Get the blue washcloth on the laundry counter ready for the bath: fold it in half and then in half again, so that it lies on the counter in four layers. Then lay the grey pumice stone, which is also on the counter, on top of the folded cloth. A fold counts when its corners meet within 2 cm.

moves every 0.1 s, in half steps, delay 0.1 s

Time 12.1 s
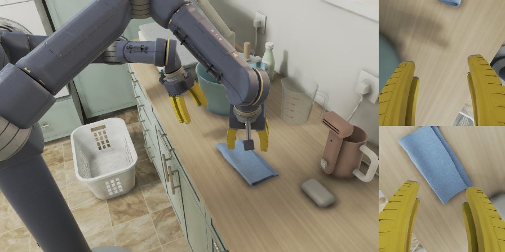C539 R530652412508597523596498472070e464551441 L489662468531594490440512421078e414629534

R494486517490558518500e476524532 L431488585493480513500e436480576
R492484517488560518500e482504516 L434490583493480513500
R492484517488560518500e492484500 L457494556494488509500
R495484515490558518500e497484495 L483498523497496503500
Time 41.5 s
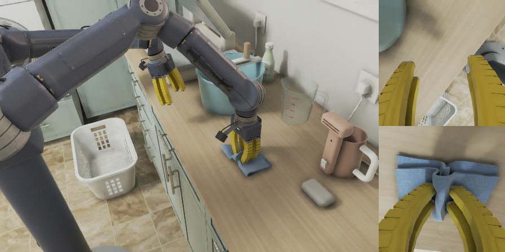C539 R531681427500600500544500410016e466567445 L473659489525596488453501412078e397625553

R498506500500500500494
R498504500500500500494
R498504500500500502494
hold
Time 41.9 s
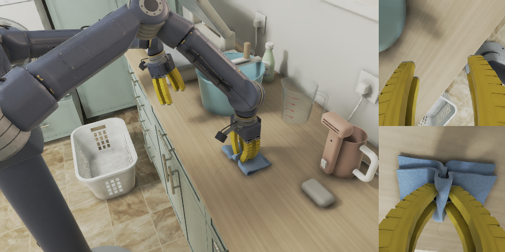C539 R531681427501600500545500411010e466567446 L473659489525596488453501412078e397625553

hold
hold
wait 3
R497482505
R493458511502500500500
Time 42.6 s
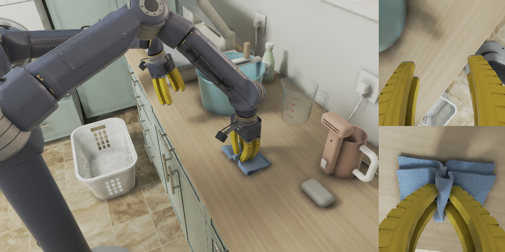C539 R531681427500600500545500411009e466567446 L473659489525596488453501412078e397625553

R490446518509500504500e494452490
R488446524519500508500e506444473
R486450527526500514500e515444460
R482450533529500517500e517456463
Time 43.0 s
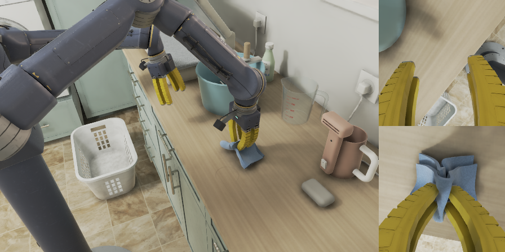C539 R529671431497600507545507411009e465558444 L473659489525596488453501412078e397625553

R484450535531500517500e510472476
R484452533529500515500e505484485
R492470519519500508500e504492491
R499490506
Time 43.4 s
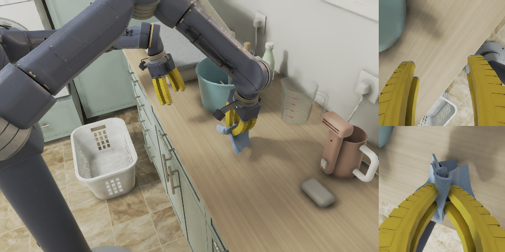C539 R525659439486595529542532415008e467551439 L473659489525596488453501412078e397625553

R500500502
R500500500502500502500
hold
hold
